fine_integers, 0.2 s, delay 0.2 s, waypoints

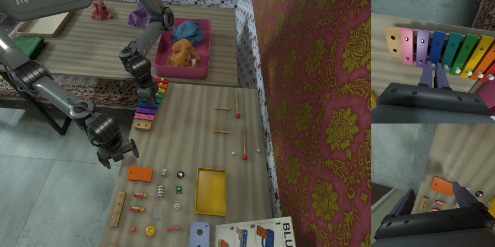R 533 31 905, 0 0 -100, 0 100 0, 94. L 299 224 867, 7 10 -99, -84 54 0, 12. Base. Camera 915 115 1618, -50 22 -84, 41 91 0
53284,3148,90517,0,-31415,0,9400,29903,22444,86745,-14474,26664,891,1183,0,0,0

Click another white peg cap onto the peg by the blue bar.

53295,3126,90563,0,-31412,1,9400,29903,22444,86545,-14477,26651,905,4,-42,27,1
